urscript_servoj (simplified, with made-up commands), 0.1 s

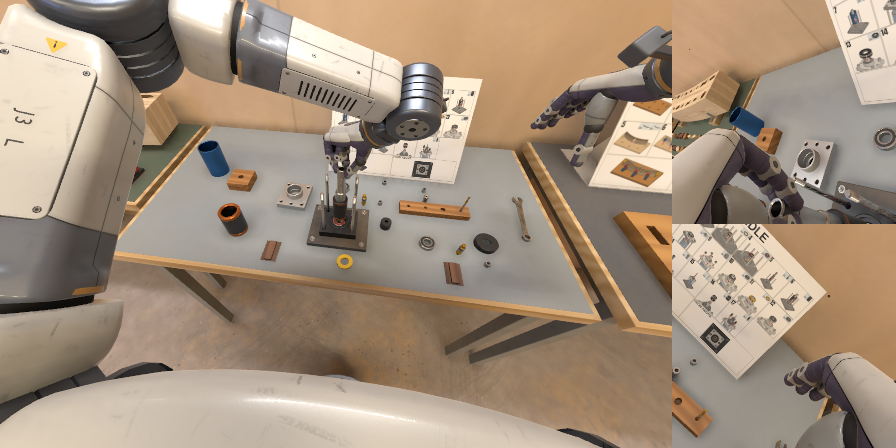R joints 67 57 -31 101 68 -96 19, 570 -346 293, 0 0 -100, 99 17 0, 96, tips 15 -12 123, 21 106 124, 4 106 125, -13 107 122, -28 104 102. L joints 117 6 -113 95 86 -101 124, 532 43 211, -3 16 -99, -71 -70 -9, 4, tips 14 -37 123, 23 -50 123, 5 -63 126, -10 -43 56, -22 -42 50. Torso joints 605. Camera 125 10 549, 61 8 -79, 13 -99 0
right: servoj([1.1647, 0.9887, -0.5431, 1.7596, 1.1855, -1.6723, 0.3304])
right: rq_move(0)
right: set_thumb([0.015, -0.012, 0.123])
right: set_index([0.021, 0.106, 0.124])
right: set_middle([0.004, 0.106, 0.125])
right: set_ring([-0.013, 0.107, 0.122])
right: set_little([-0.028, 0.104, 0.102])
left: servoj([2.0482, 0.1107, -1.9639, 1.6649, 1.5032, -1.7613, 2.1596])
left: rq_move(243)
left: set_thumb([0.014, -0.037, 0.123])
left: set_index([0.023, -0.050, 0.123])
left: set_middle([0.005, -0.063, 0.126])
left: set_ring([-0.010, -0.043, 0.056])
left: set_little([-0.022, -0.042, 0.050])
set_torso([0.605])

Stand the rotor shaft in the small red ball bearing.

right: servoj([1.1632, 0.9906, -0.5418, 1.7625, 1.1866, -1.6721, 0.3315])
left: servoj([2.0479, 0.1101, -1.9631, 1.6680, 1.5031, -1.7639, 2.1626])
left: rq_move(255)
left: set_thumb([0.014, -0.062, 0.112])
left: set_index([0.023, -0.051, 0.124])
left: set_middle([0.005, -0.032, 0.107])
left: set_ring([-0.010, -0.043, 0.055])
left: set_little([-0.021, -0.042, 0.050])
